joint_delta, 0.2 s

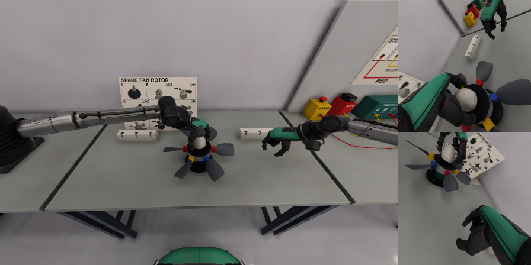R joints 110 78 -124 106 106 -37 -28, 468 -299 102, -1 0 -100, 70 71 -1, 20, tips 15 23 124, 16 71 126, 6 44 74, -10 40 66, -21 39 60. L joints 89 38 -95 107 64 -51 35, 487 1 136, 0 0 -100, -73 68 0, 66, tips 15 -6 125, 24 -87 126, 6 -87 126, -10 -40 66, -22 -39 59. Torso joints 296. Base. Head 0 39. Camera 117 0 536, 73 0 -69, 0 -100 0

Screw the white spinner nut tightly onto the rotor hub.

Rt500500499i500500499m500500500r500500500l500500500 L492463504528363366791501t500500500i500499500m500500500l500500500 B500500500
